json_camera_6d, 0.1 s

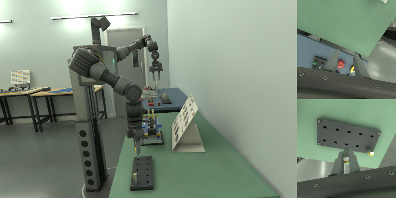R -53 245 831, 7 97 23, 41 18 -89, 13. L 72 -178 1559, 6 97 23, -98 11 -18, 36. Base. Camera 552, -6 -97 -23
{"right": {"position": [-0.053, 0.245, 0.831], "rotation": [0.909, -0.154, 0.387, 0.412, 0.182, -0.893], "gripper": 0.013}, "left": {"position": [0.072, -0.178, 1.559], "rotation": [0.200, 0.215, -0.956, -0.978, 0.107, -0.180], "gripper": 0.036}, "base": [0.000, 0.000, 0.000]}

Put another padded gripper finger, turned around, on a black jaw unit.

{"right": {"position": [-0.045, 0.207, 0.875], "rotation": [0.644, -0.213, 0.734, 0.763, 0.107, -0.638], "gripper": 0.000}, "left": {"position": [0.073, -0.178, 1.559], "rotation": [0.200, 0.215, -0.956, -0.978, 0.106, -0.180], "gripper": 0.036}, "base": [0.000, 0.000, 0.000]}
